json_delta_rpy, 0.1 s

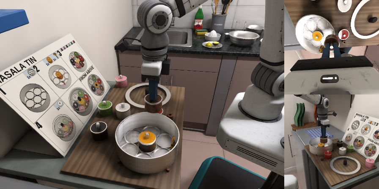R 337 396 168, 1 0 -100, 41 -91 0, 12. Camera 72 793 490, 51 -65 -56, -80 -60 -3

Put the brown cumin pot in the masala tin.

{"arm": {"position": {"x": -17.1, "y": 6.0, "z": -1.2}, "grip": 0.07}}
